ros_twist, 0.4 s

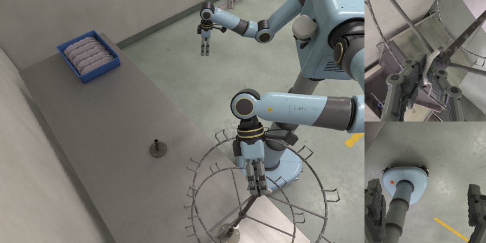R 516 -240 300, 0 0 -100, 0 -100 0, 104. L 322 692 616, -24 66 -71, -17 -75 -64, 0. Camera 465 938 1268, 10 -56 -82, -99 -12 -4

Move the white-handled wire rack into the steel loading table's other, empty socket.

right_twist: {linear: {x: 0.000, y: 0.000, z: 0.000}, angular: {x: 0.00, y: 0.00, z: 0.00}}
right_gripper: {position: 0.104}
left_twist: {linear: {x: -0.063, y: 0.016, z: -0.004}, angular: {x: -0.01, y: 0.01, z: 0.39}}
left_gripper: {position: 0.000}
